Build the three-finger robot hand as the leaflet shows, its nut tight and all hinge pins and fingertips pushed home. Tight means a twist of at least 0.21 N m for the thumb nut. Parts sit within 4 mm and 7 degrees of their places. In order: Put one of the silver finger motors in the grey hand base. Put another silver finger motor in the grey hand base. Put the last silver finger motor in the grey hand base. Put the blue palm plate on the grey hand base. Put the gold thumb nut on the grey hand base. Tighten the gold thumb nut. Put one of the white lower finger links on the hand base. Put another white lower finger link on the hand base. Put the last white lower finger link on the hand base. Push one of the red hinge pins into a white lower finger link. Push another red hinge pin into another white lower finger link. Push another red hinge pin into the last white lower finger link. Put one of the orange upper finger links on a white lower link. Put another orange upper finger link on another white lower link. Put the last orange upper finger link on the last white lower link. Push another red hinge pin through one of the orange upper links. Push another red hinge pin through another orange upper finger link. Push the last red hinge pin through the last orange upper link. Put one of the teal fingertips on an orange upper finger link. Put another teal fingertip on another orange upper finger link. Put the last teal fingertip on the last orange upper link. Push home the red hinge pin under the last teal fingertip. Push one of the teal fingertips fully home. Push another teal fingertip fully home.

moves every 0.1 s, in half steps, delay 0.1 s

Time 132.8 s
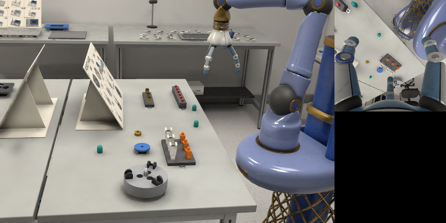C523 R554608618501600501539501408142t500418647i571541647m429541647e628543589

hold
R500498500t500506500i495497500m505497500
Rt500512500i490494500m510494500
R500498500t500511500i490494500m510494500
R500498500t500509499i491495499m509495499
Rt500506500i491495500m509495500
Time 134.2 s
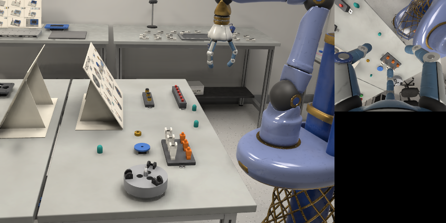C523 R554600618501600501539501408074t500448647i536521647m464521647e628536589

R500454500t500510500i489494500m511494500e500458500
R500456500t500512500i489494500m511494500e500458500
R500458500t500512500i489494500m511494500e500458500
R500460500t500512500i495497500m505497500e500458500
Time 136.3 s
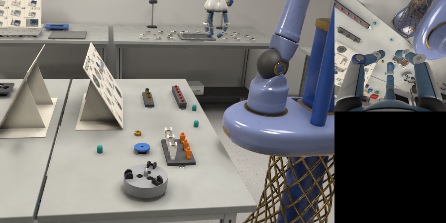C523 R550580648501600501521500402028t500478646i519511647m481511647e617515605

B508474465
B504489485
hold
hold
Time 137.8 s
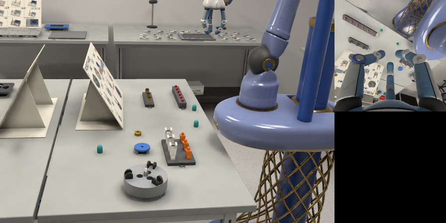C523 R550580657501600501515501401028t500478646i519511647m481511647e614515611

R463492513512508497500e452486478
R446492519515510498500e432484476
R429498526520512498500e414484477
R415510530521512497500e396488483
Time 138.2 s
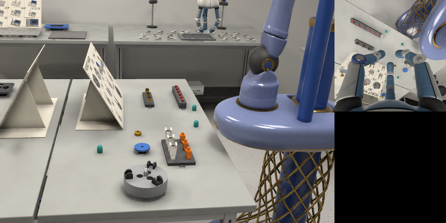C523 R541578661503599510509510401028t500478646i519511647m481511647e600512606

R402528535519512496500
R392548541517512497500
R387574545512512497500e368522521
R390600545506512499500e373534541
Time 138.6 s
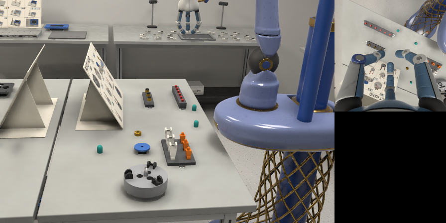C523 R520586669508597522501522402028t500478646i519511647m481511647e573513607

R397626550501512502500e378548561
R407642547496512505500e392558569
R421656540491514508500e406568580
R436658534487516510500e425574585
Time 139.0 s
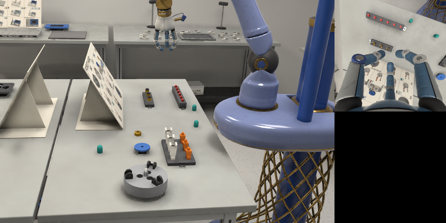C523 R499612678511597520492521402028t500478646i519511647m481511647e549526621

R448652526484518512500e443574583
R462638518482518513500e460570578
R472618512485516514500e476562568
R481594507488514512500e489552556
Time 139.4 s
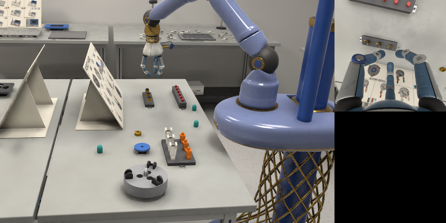C523 R489643683506600507478508403028t500478646i519511647m481511647e539541638

R488568503490512511500
R492538502
R498516501498504504500
hold
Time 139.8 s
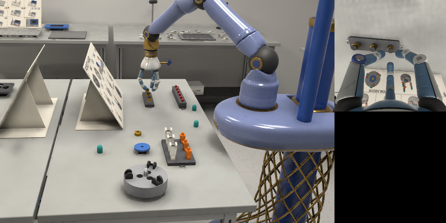C523 R486655683501600501471501404028t500478646i519511647m481511647e538547643

hold
hold
R499512498
R496526498500498500500
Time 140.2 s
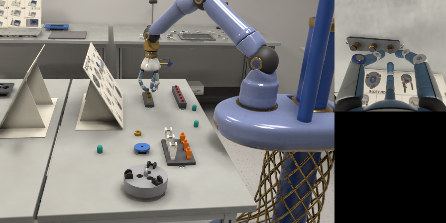C523 R486656683501600500471501404028t500478646i519511647m481511647e538547643

R498538497
R501542497
R502536499
R501528502
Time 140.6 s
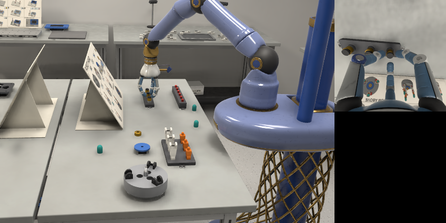C523 R486664683501600500471500404028t500478646i519511647m481511647e535552645

R501516502
R500508500
hold
R499500498
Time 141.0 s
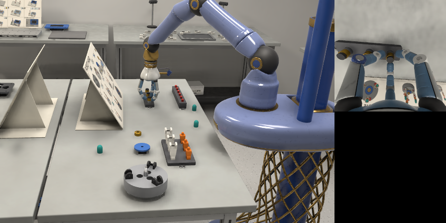C523 R486667683501600500471500404028t500478646i519511647m481511647e535553646

hold
R500500500
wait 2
Rt500505500i495497500m505497500
hold
Rt500505500
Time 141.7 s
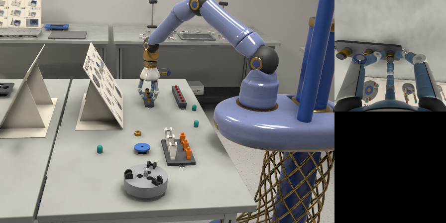C523 R486667683501600500471501404021t500482647i516510647m484510647e535553646

Rt500505500i495497500m505497500
Rt500502499i496498498m504498498
Rt500506497i492495495m509495495
Rt500509495i488493492m513492492
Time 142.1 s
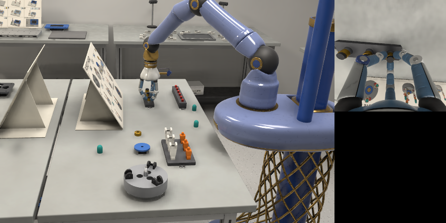C523 R486667683501600500471501404016t500484646i513508646m486508647e535553646

Rt500510495i488493493m513492492
R500488500
R501470497
R501452490
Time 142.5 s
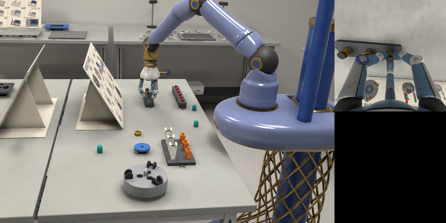C523 R486664683501600500471501404014t500484646i513507646m486507646e535552645

R501438478m512494493
R500436453
R498438419t500510495m513493492
R501446392t500511494i486492492m515492491
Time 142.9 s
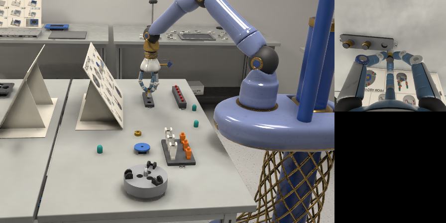C523 R486651673500600501471501404014t500485646i513507646m487508646e539541637

R503454377t500513494i485491491m517491491
R503462372t500513493i484490490m517490490
R503468372
R501476373
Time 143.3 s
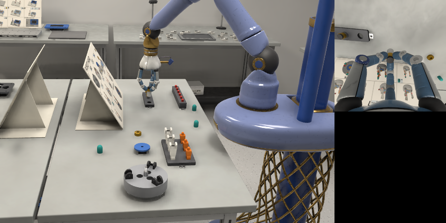C523 R487643647500600501471501404014t500485645i513507646m487508646e544530623

R499480370
R499482366
R499480366
R499480366
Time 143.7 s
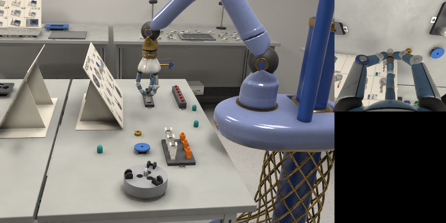C523 R486639619501600501471501404014t500485645i513507646m487508646e547525610

R500480367
R500484367
R498488368
R497490367
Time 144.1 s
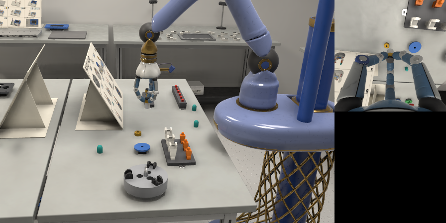C523 R486636592501600501471501404014t500485645i513507645m487508646e549523599

R501494366
R501496366
R500496365
R500496365
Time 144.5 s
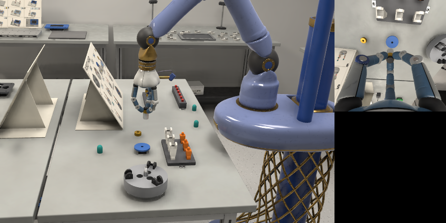C523 R486635564501600501471501404014t500485645i513507645m487508646e547525589

R500498365
R500502367
R497506367
R498512368
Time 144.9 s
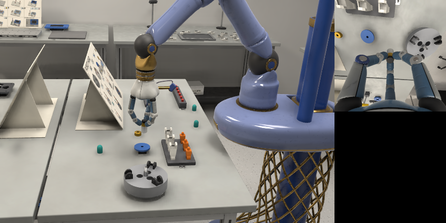C523 R486635535501600501471501404014t500485645i513507645m487508646e543531576

R499518370
R500522383
R500526407
R500530437
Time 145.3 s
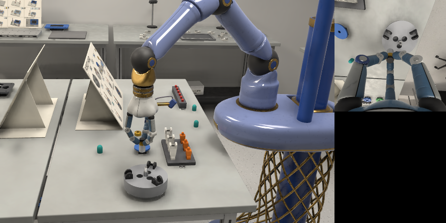C523 R486640511501600501471502404014t500485645i513507645m487508646e538541563

R499532468
R498526489
R499514498e502504492
R500504500
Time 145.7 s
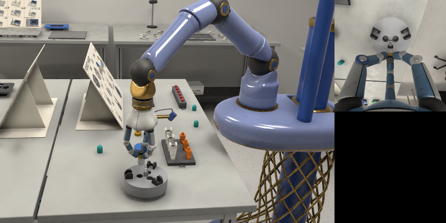C523 R486645507501600501471501404014t500485645i513507645m487508646e537545559

hold
hold
hold
hold
R499516498
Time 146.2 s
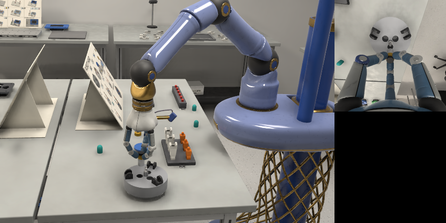C523 R486645506501600500471501404014t500485645i513507645m487508646e537545559

R497534499
R497540499
R497536499
R499528498
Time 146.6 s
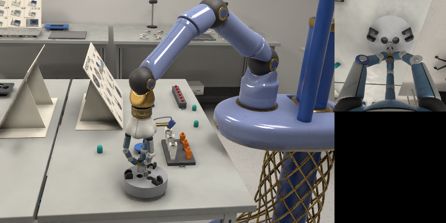C523 R486652506501600500471501404014t500485645i513507645m487508646e535549557

R499520498
R500510500
R501506502
hold
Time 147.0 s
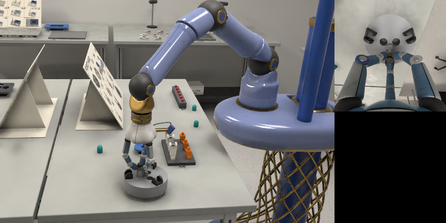C523 R485655506501600500471500404014t500485645i512507645m487507646e534550556

R500506500i485491491m518490489
hold
hold
R501498502
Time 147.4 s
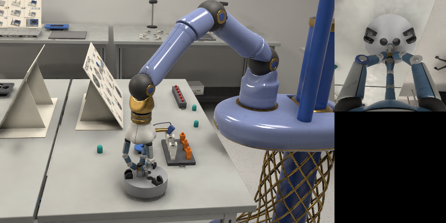C523 R485655506501600500471500404014t500485645i512507645m487507646e534551556

R501492502
R501492502
R500492500
hold
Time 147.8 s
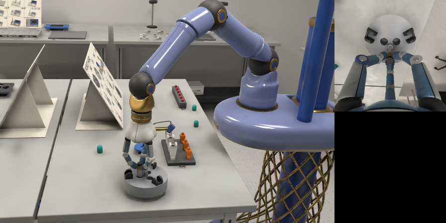C523 R485654506501600500471501404014t500485645i512507645m487507646e535550557

hold
hold
R500506500
R500512500501500502500
R500510500
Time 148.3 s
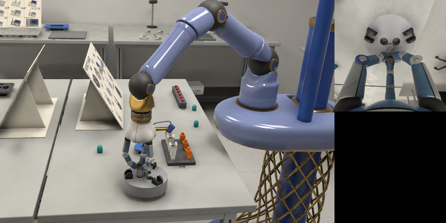C523 R485655506501600501471501404014t500485645i512507645m487507646e535550556

R503504501
R501502502
hold
hold
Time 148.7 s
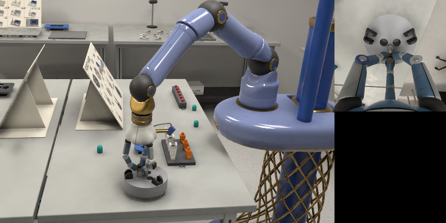C523 R485656506500600501471501404014t500485645i512507645m487507646e535551556

hold
R498510501
R498520501
R498522501
R500516500t500514493i486491492
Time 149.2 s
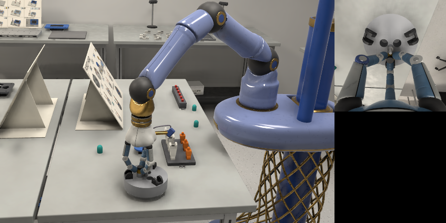C523 R485659506500600501471501404014t500485645i512507645m487507646e534552555

R502512499
hold
hold
R500500500
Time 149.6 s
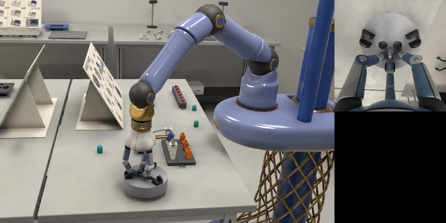C523 R485661506500600501471501404014t500485645i513507645m487507646e533553555

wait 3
Rt500507497i492495496m509495495
R502502499t500499500i499500500m501500500
Ri501500500m499500500
Rt500499500i501501500m499501500
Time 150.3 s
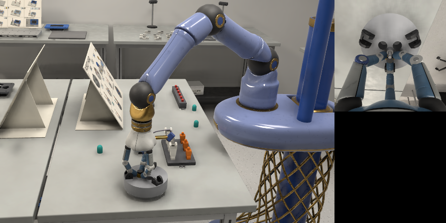C523 R486661506500600501471501404017t500483646i514508646m485508646e533553555

Rt500499499i501501499
hold
R500496500t500499500i502501500m499502500
R500480500t500498500m498503500
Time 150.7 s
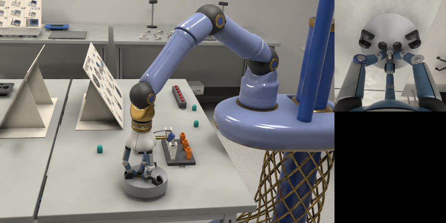C523 R486661506500600501471501404019t500482645i515508645m485508646e533553555

R500460500
R498444501t500499500i502501500m498502500
R499436505t500499500m498501500
R502444522502500499500t500499501i502501501
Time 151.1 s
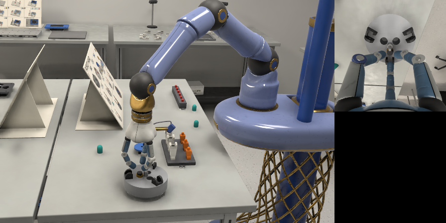C523 R485650506500600501471501404024t500480645i517509646m483510646e536548557

R501454544t500498501i502501501
R499462575m499500501
R498470602i501501500
R496476621
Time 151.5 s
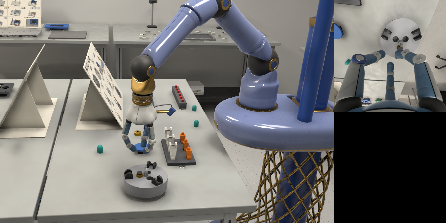C523 R485642521500600501471501404027t500478646i518510646m481511647e539538567

R496480629
R498486629
R503490633
R503494633
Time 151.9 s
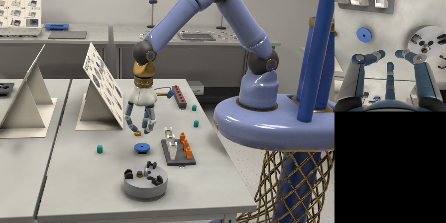C523 R485639548500600501471501404027t500478646i519511646m481511647e542529581

R501496630
R501498630
R505500632
R503498633
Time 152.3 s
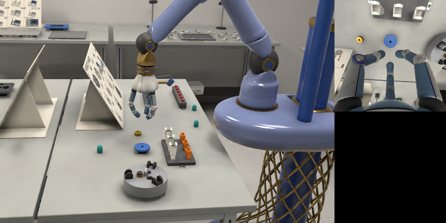C523 R485639575500600501472501404027t500478646i519511646m481511647e546525593

R499496631
R498500629
R499504631
R497506630500502500500
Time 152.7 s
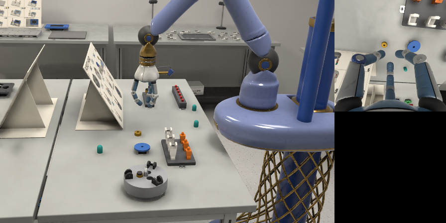C523 R485639602500600501472501404027t500478646i519511646m481511647e547524604

R496508633
R499510634
R499512631502500499500
R499512631
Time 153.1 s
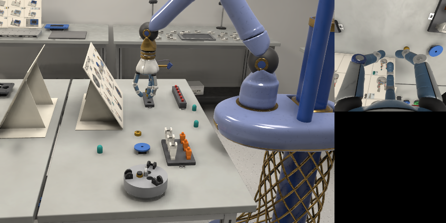C523 R485641630501600500471500404027t500478646i519511646m481511647e545527616

R498512629
R498514629
R499516627
R498522629e482544560
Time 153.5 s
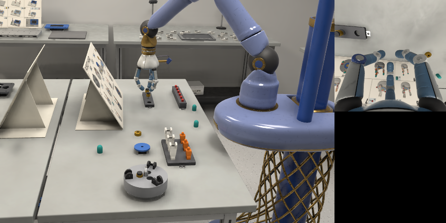C523 R484644657501600500471500404027t500478646i519511646m481511647e542534629

R498526629
R498532625
R498538620
R500546609
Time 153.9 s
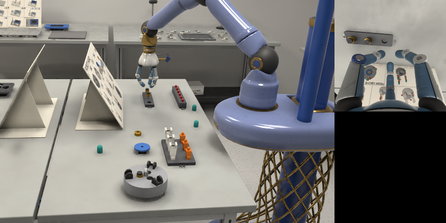C523 R484650684501600500471500404027t500478646i519511646m481511647e538546643

R500552589
R500554554501500502500
R498554524
R499544505
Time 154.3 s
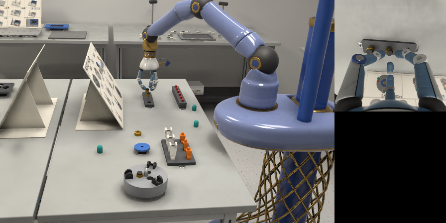C523 R484661697501600500471500404027t500478646i519511646m481511647e536559652

R500534500
R499520498
R498508497
R499502498
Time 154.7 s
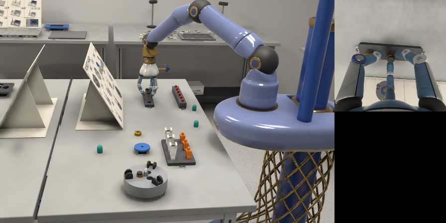C523 R484666697501600500471500404027t500478646i519511646m481511647e535561653

hold
R500500500
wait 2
Rt500505500i496498500m505497500
hold
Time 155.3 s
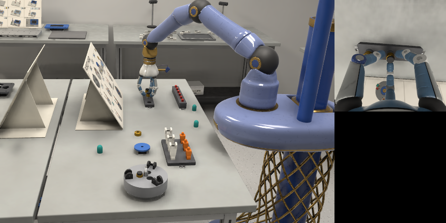C523 R484667697501600500471501404026t500479646i518511646m482510647e535561653

Rt500505500i496498500m505497499
Rt500505500i496497500m505497499
Ri496497500m501499500
Rt500502499i497498498m504498498
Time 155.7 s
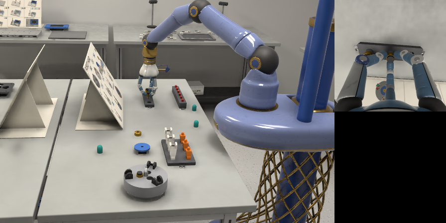C523 R484667697501600500471501404017t500484647i515509647m485508647e535561653

Rt500507496i490494494m511494494
Rt500512493i484491490m518490489
R500488500t500510495i488493493m514492492
R502470499
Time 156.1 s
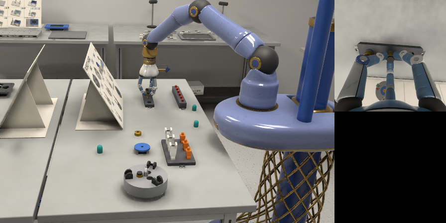C523 R484666697501600500471501404014t500485646i513508646m487507646e536561653

R501450490
R499438475
R500434446
R507438414i487493493m514492492
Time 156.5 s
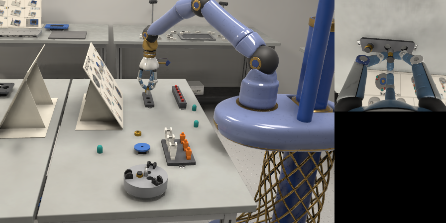C523 R484654691500600501471501404014t500485646i513508646m487507646e538551648

R510444389499500498500
R511452374t500511495i486492492m516491491
R507462368t500512493i484490490m518490489
R504468367t500513493i483490490
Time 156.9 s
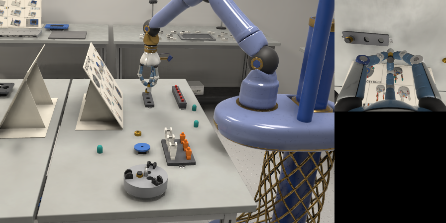C523 R486644667500600501471501404014t500485646i513508646m487507646e543536633

R502474368
R501480369
R502482368
R504482367
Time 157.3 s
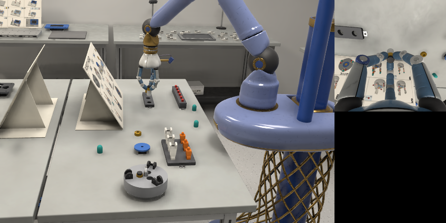C523 R487640639501600501471501404014t500486645i513508646m487507646e546527620

R509482367
R509484367
R509486367
R508486362
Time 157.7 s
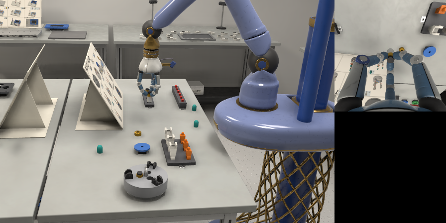C523 R488636611501600501471501404014t500486645i513508646m487507646e550522608

R507488363
R506490361
R505492364
R505494369
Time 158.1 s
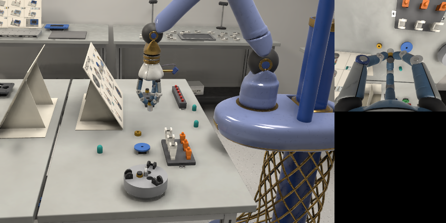C523 R490634582501600501471501404014t500486645i513508646m487507646e551522597

R507498368e490508445
R507502363t500510495i486492492m516492491
R507504363t500509496i488493493m515493492
R507506363t500511495i486492492m516492491
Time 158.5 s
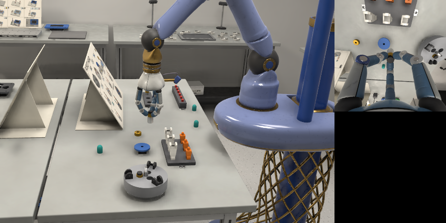C523 R491635554501600501471501404014t500485646i513508646m487507646e548524586

R507506363t500512494i484491491m518491489
R504508367t500513493i484490490m519490488
R504512367t500511495i486492492m516492491
R507520372t500512494i484491491m518491490
